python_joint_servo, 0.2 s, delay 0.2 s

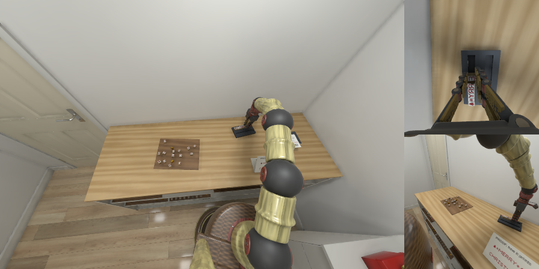R joints -1 59 21 49 4 47 -123, 826 35 897, 7 5 -100, -84 -53 -9, 19. Torso joints 355. Base. Camera 50 210 1833, 53 14 -84, 26 -96 0
arm.servo_j([-0.025, 1.027, 0.360, 0.850, 0.068, 0.828, -2.149])
arm.gripper.move(0.019)
torso.move(0.355)
base.move(0.000, 0.000, 0.000)

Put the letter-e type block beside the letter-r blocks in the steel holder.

arm.servo_j([-0.032, 1.022, 0.366, 0.857, 0.069, 0.821, -2.165])
arm.gripper.move(0.013)
